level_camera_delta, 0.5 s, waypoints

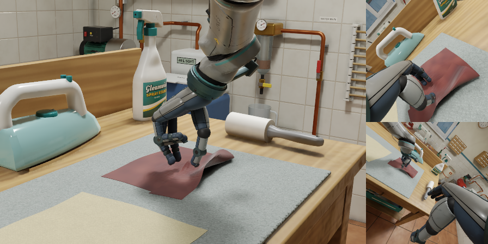R 399 78 764, 0 100 0, -78 0 62, 93, tips 15 -10 122, 21 103 119, 4 105 123, -13 105 119, -28 101 98. L 9 280 793, 8 99 -7, 82 -10 -56, 28, tips 15 -26 122, 24 -69 123, 6 -69 123, -9 -31 76, -19 -32 70. Camera 1197, 1 26 96, 100 -2 0

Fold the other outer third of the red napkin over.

R500500500 L496492504506500509512t500506500i500494500m500494500r500500501l501500500
